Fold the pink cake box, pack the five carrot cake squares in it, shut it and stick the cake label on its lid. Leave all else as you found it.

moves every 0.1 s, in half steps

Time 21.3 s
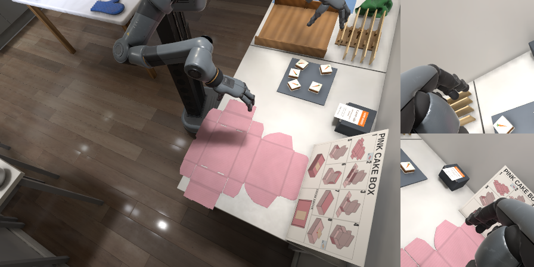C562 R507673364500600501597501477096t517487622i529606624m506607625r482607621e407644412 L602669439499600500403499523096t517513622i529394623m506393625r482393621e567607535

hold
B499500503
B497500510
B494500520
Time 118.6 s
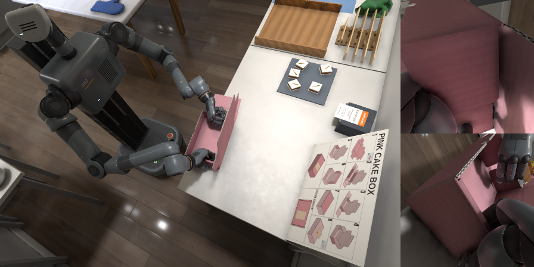C562 R470737324535591478538508592004t515540622i525560623m506561623r486561620e361705318 L497735375583549473530502595000t515468607i524453606m506453566r486457557e415720481

L509492493t500501500m500500501r500501501
L505480499t500502500i500497501m500500499
L501456505498500499500i500497501m500500499
L503434511t501505500i501492501m500501500r500500501
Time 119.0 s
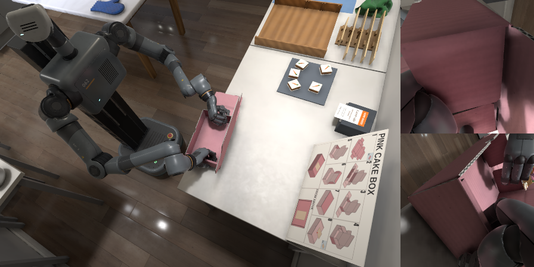C562 R471737324535591478538508592004t515541622i525561623m506561623r486561620e361704318 L498730374582550472530504595003t515471608i524451607m506452566r487458557e417718482

L504434509t501510499i501484501m500503505r500501505e519484507
Rt505527487i499487495m500496498r500498500 L502444513498500503500t502512500i502480501m500503506r500501505e514486508
Rt505523490i499489496m500497499 L491468539488498521500t501513504i502480501m500502506r500501506e496490535
Rt505526487i499487495m500496498 L478486568477496540500t500512508i501484504m500501504r500501505e477492563
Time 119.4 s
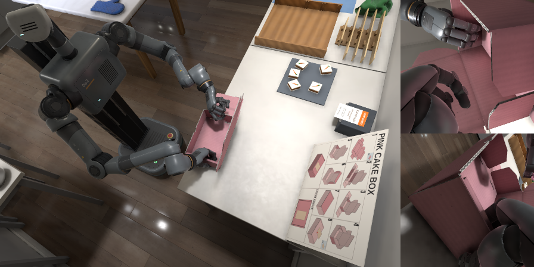C562 R471737324535591478538507592004t515541622i525561624m506562623r486561621e361704318 L497718379579554471529510595025t517483609i526430608m506456572r487459563e419715486

Rt506529486i499484494m500494498r500496499 L470498587471496550500t500507505e464492576
Rt505528486i499485494 L469496588468496551500t500502500r500500502
Rt504522490i499488496m500496499r500497499 L469496584468496551500t500498496m500500501
L466496582470496552500t500498497
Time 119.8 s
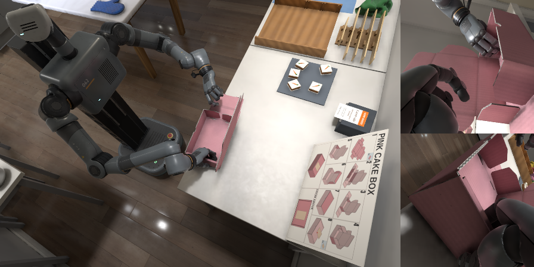C562 R471737325535591478538507592004t515541622i525561624m506562623r486561621e361704318 L490717397557571458517540590035t517489612i527420612m506456574r487460567e410713502

L467496580470496552500
L470498582470496552500e444502539
L475500578473498547500
L480502565477498540500
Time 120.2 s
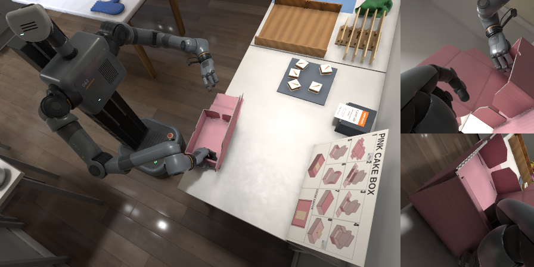C562 R471737325535591478538507592004t515541622i525562624m506562623r486561621e361705318 L482716413531576443496561580033t517488610i527420612m506456575r487460567e399713511

L489502538487498522500
L497502512495500509500
hold
hold
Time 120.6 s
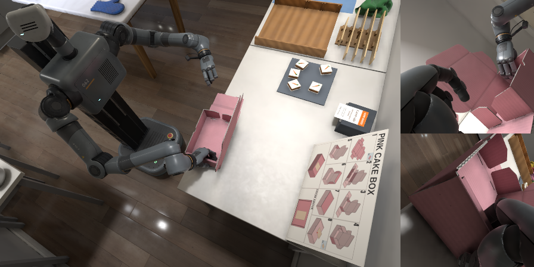C562 R471737325535591478538508592004t515541622i525562624m506562623r486561621e361704318 L480716418523575439489565575033t517488610i527420612m506456575r487460567e396714512

hold
hold
L500502500
hold
L500502500
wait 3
Lt500500501i500499502m500500501
Lt500504506i500493507m500499511r500501505
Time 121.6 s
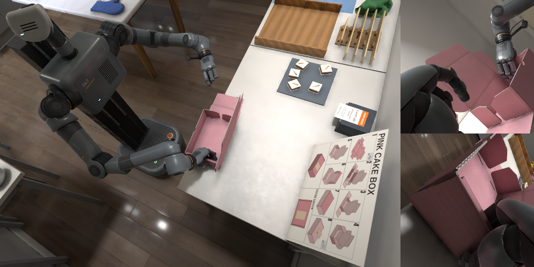C562 R471737325535591478538508592004t515541622i525562624m506562623r486561621e361704318 L480717418523576439489565576034t517488611i527420612m506456575r487460567e396714512

Lt500513511i501484512m500490531r500499524
Lt500521510i502479509m500462545r499473549
Lt500519506i501484504m500441536r496446548
Li501492500m500448517r495437527
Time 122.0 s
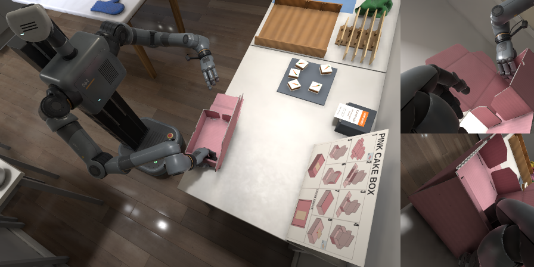C562 R471737325535591478538508592004t515541622i525562624m506562623r486561621e361704318 L480717418523576439489565576082t517508623i529397624m506422623r486437616e396714512

Li500497500m500475502r497464507
Lt500503500m500490499r498483498
Lr499492498
Rt503521491i499487495
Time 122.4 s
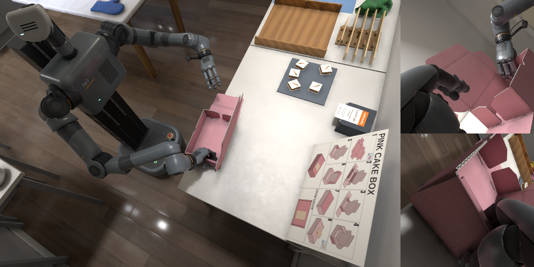C562 R471737325535591478538508592004t515541622i525562624m506562623r486561621e361704318 L480717418523576439489565576096t517512622i529396624m506395625r482398622e396714512

Li500498499
hold
hold
L503536530497508505500t500490502i500501500m500503500r500504500
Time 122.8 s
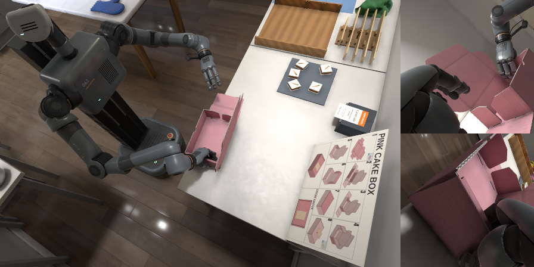C562 R471737325535591478538508592004t514541622i525562624m506562623r486561621e361704318 L480717418523576439489565576096t516513622i529398625m506393625r482393621e396714512

L504570560491518511500t500485502i499507500m500509500r501509500
L507582571487522513500t500483501i499510500m500512500r501512500
L509584571487524513500t500488500i499508499m500512500r501512500
L512588558488524512500t500489500i499508499m500512500r501512500
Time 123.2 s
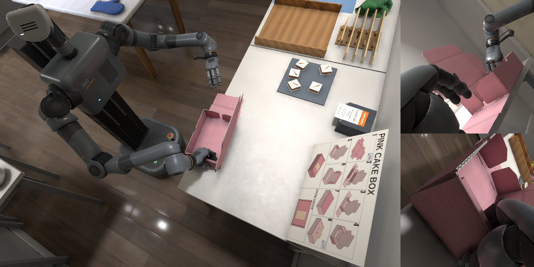C562 R471737325535591478538508592004t514541622i525561624m506562623r486561621e361705318 L481733432507572431494569572072t517495624i528408625m506405625r483406621e396717508

L516594544488524509500t500491500i499510500m500512500r501512500
L518598513488522505500t500490500i499511500m500512500r501512500
L516594481489518503500t500494500i499511500m500512500r501511500
L501562447495510501500i500504500m500505500r500505500
